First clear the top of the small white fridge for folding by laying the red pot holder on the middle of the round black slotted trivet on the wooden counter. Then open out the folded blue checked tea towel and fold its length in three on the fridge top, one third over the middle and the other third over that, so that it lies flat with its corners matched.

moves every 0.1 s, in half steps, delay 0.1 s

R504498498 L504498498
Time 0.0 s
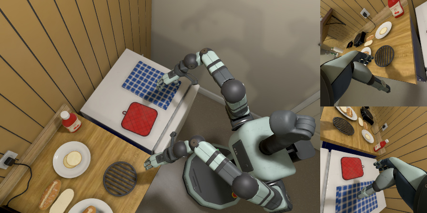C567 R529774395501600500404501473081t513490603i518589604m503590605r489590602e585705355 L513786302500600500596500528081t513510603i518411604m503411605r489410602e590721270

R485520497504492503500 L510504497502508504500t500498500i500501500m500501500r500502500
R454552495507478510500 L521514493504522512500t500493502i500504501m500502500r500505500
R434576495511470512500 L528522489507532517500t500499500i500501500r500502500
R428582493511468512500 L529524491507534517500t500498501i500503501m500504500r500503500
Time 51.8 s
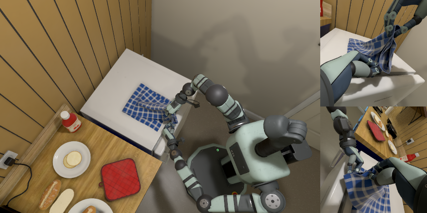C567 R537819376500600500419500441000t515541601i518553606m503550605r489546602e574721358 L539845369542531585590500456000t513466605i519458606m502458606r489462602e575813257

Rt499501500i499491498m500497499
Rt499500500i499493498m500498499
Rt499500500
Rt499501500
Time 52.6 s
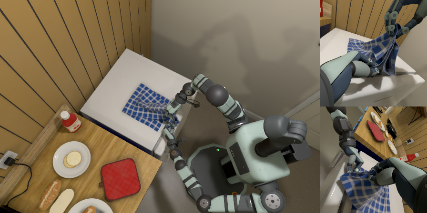C567 R537818376500600500419500441001t514536603i518549605m503549605r489545602e574721358 L539845369542531585590500456000t513466605i519458606m502458606r489462602e575813257

L483496473t503469484i497519490e502504487
L473494458e502500478
L470496453i497520490e499494478
L467496456499500503500e497488481
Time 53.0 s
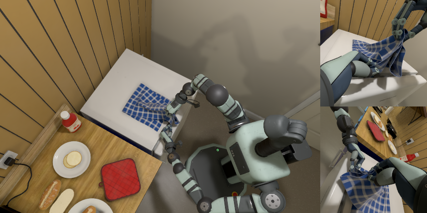C567 R537818376500600500419500441001t514535603i518549605m503549605r489545602e574721358 L535845363542531585590500456000t513465605i518457606m502460606r489462602e575814254

L464496458497496506500
L458496464492490511500
L453496468485486519500
L449498473481482524500
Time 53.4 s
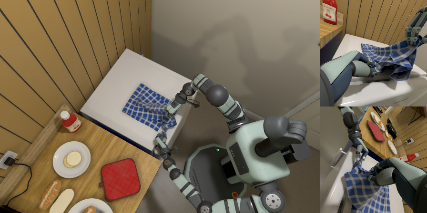C567 R537818376500600500419500441001t513535603i518548605m503549605r489545602e574721358 L526844354536537586592504460000t513464605i519456606m503463604r489462602e574811249

L447498474480480527500
L445498475480478527500
L446498477480478527500t503471485
L456498481485482522500
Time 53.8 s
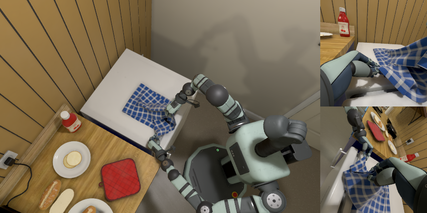C567 R537818376500600500419500441001t513535603i518548605m503549605r489545602e574721358 L513845349514555582595516473000t513463605i519456606m503463604r489462602e572805249

L478498489491492512500
hold
hold
hold
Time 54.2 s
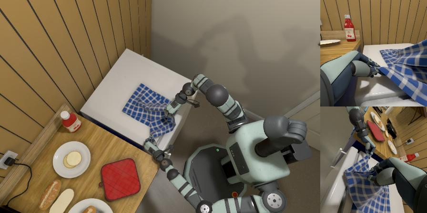C567 R537818376500600500419500441001t513535603i518548605m503549605r489545602e574721358 L508845347505561579595522477000t513463605i519456606m503463604r489462602e572803249

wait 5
R514508508500486500500t500504499i500496499m500499499 L497490499496498505500
R524516519500474500500t501513495i499492497m500496498 L491482500493496508500
R529522525500468500500t502521489i499487494m500494497 L488480502490496510500
R529522525500468500500t503523488i499486494m500493497 L485482501490496510500
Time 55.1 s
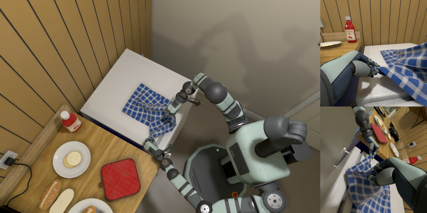C567 R539820378500600500425500434000t513536603i518548605m503548605r489545602e573722363 L507843347503563578594524477000t513463605i519456606m503463604r489462602e571801250

R529522523500468500500 L481488499490496510500
R528522519500468500500i499486494 L478494498490496510500
R529522520502466499500r500499500 L475498500490496510500
R529522520502468499500i498485494 L475498500490498510500
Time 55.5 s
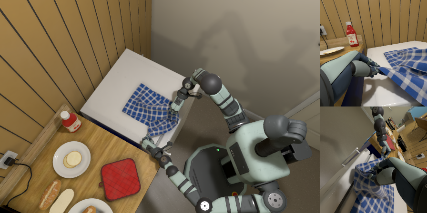C567 R545826383500600500443500418000t514538603i518548605m503546604r489544602e569725374 L502841347496569572593529478000t513463605i519456606m503463604r489462602e570798253

R530524522500468500500m501494498 L475496500490498510500
R527522520500470500500 L478496498491496509500
R518512513500480500500i500484493 L487498498494498506500
Rt503522488r500499500
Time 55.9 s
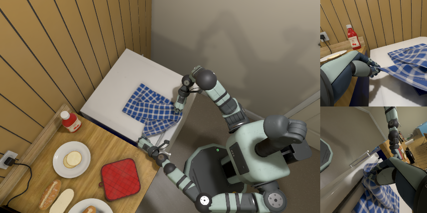C567 R550831388500600500464500407000t513538603i516549605m503546604r489544602e566730381 L496841347489573567591534477000t513462605i519455606m503466603r489462602e569796258

R504498498
R503498496
Rm501494497
hold
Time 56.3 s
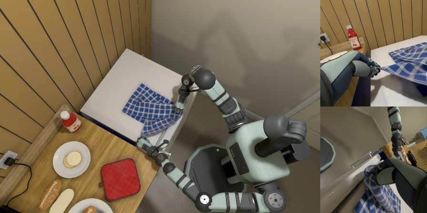C567 R551831388500600500468500405000t513538603i515549605m503546604r489543602e566730381 L495841347489574566591535477000t513462605i519455606m503466603r489462602e569796258

hold
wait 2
R507504492501484502500
R513508486501468502500t503519490i501485494m501495497 Lt503475487i496520491m501502499
R515510485500462500500t502517492i502486495m501496498 L502500499t502477489i497519492m501501499
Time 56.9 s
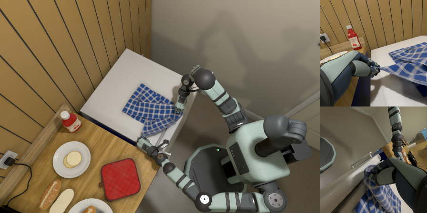C567 R551832388500600500472500404000t513538603i515549605m503546604r489543602e565731381 L495841347488574566591535477000t513462605i519455606m503466603r489462602e569796258

R515510485500460500500t502516492i502487495 Lt502478490i497518492
R515512485500460500500t501515493i501488495 L504500500t502479491
R516510482502460499500t500514494i498489496e472520474 Lt502480491i497517493m499501499
R516510482502462499500i498489496m500497499e474520469 L504500498t502481492e501510502
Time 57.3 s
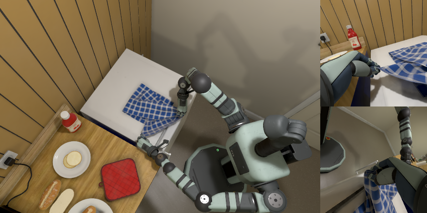C567 R554834385500600500501500400000t515538603i519548605m503546604r489543602e561734378 L495842347489574566591535477000t513462605i518455606m505464603r489462602e569796259

R516510482500462500500t500513494e478518471 Lt502482492i497517493
R515510485500462500500 L503500496
R515510485500462500500
R515512485500460500500
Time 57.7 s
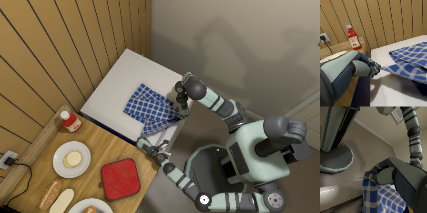C567 R556837382500600500529500404000t514539603i518549606m503546605r489543602e556737371 L495842347489574566591535477000t513462605i521456606m503465603r489462602e570797259

R515510485500464500500 Li495515494
R510504490500478500500i499489496
Rt501512495
L503498501
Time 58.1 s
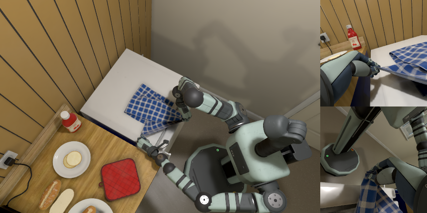C567 R559839379500600500551500414000t514539603i518549606m503546605r489543602e553740364 L495842347489574566591535477000t511461604i518456606m503464603r489462602e570797258

hold
Rr500499500 L504500498
hold
L503498496
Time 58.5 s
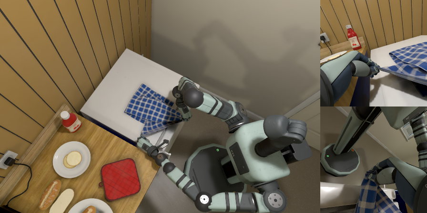C567 R559839379500600500551500414000t514539603i518549606m503546605r489543602e553740364 L495842347489574566591535477000t511461604i518455606m503464603r489462602e570797259

hold
R499494507500506500500 L508494502
R490480524500522500500 L524486514502500499500
R483466541500536500500 L537480526504500495500
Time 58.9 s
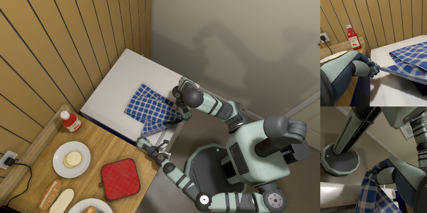C567 R558838380500600500550500413000t514539603i518549606m503546605r489542602e554740365 L496842347489574566591535477000t511461604i518455606m503464603r489462602e570797258

R480460547501540502500m501496498e545464574 L542478532506502494500
R480460547501540502500e553464572 L541478530504502495500
R479460545500542500500 L542478527504502495500
R479462545500542500500 L539480526504502495500
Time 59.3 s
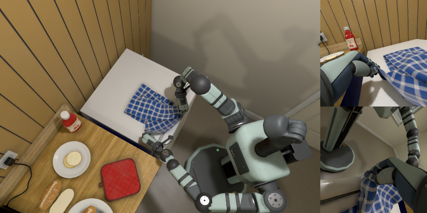C567 R554831389500600500524500403000t514539603i518549606m503546605r489542602e562733378 L503838354491572569592532477000t511461604i518455606m503464603r489462602e569795258

R476462545500540500500 L539480526504502495500
R478464544500540500500 L540482528504502495500
R482468542500542500500e530492534 L539488526506502494500
R484476538501540502500e521498527 L538498525504502495500e502514508
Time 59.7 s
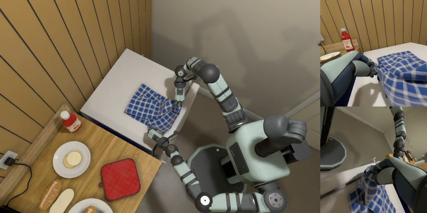C567 R549823399500600500494500400000t514538603i518549606m503547605r489542602e572729389 L511834360495570571593530477000t511461604i518455606m503464603r489462602e569794258

R483488532501534502500 L537510521504502495500
R484500525500530500500 L535522518504502495500
R485510519500528500500 L532534517505500497500
R489516517500528500500 L531542515
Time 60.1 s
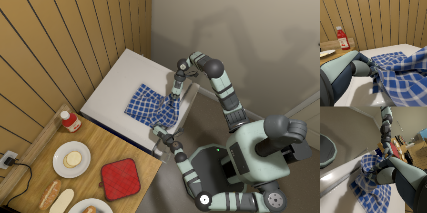C567 R545821406500600500468500405000t514538603i518549606m504547605r489542602e576728394 L519836365498568573593527477000t511461604i518455606m503464603r489462602e570797259

R490516515501528502500 L533546514504500498500
R492514511501522502500 L527538513504500498500
R497508506500512500500 L516520505
R501502502500504500500
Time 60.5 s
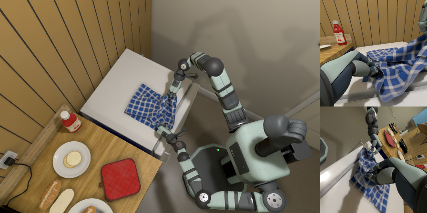C567 R542825410500600500450500413000t514538603i518549606m504547605r489542602e576730396 L525845369499566575594526478000t511461604i518455606m503464603r489462602e571803262

hold
hold
hold
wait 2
R513512520500498500500 L502496499
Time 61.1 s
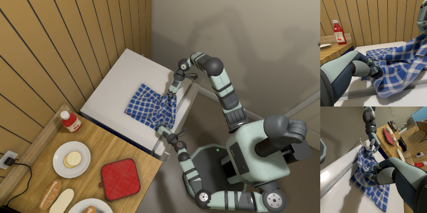C567 R542825410500600500449500414000t514538603i518549606m504547605r489542602e576730397 L525846369499566575594526478000t511461604i518455606m503464603r489462602e571804262

R523524542500494500500 L502494499
R528532555500494500500 L503492501
R527532554501494502500 L503492501
R526534547501494502500 L504494498
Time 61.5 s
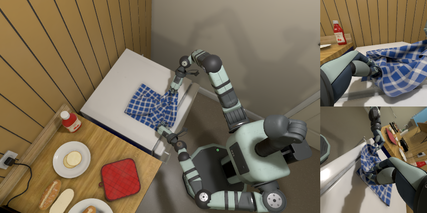C567 R546831419500600500452500412000t514538603i518549606m504547605r489542602e576735403 L525845369499566575594527478000t511461604i518455606m503464603r489462602e571803262

R525534541502494499500
R523536538502496499500 L504502498
R519540535500496500500 L503504501
R517542532 L505508504
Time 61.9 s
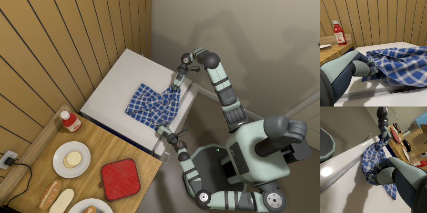C567 R550839428500600500455500411000t514538603i518549606m504547605r489542602e577743412 L525845369499566575594527478000t511461604i518455606m503464603r489462602e571803261

R516542530501498502500 L506508503
R515542528503496501500 L505508502
R515538524 L504506500
R510522515 L502504499
